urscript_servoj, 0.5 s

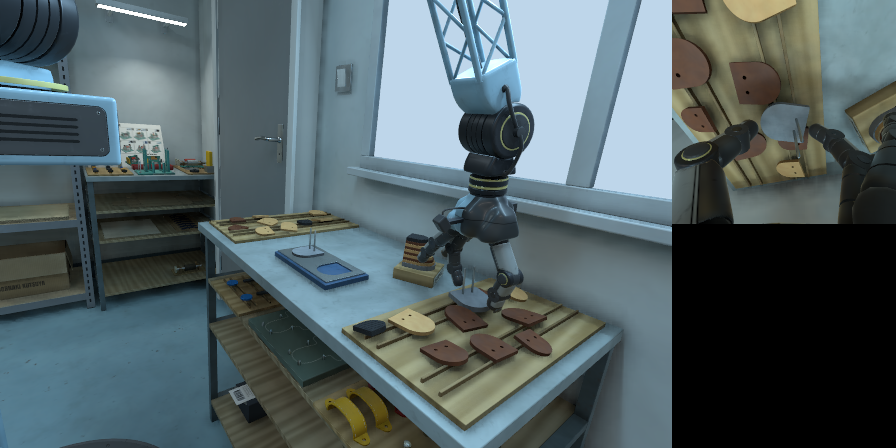R joints 36 52 13 99 -15 24 -91, 699 -305 52, 12 1 -99, 25 97 4, 69, tips 0 -47 176, 30 124 157, 0 45 178, -30 124 157. Torso joints 553. Base. Camera 134 -631 307, 57 78 -25, 81 -58 7
servoj([0.6370, 0.9139, 0.2224, 1.7362, -0.2613, 0.4126, -1.5938])
rq_move(139)
set_thumb([0.000, -0.047, 0.176])
set_index([0.030, 0.124, 0.157])
set_middle([0.000, 0.045, 0.178])
set_ring([-0.030, 0.124, 0.157])
set_torso([0.553])
set_base([0.000, 0.000, 0.0000])

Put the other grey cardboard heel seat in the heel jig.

servoj([0.6325, 0.9366, 0.2169, 1.7254, -0.2658, 0.3998, -1.5914])
rq_move(138)
set_ring([-0.030, 0.125, 0.157])
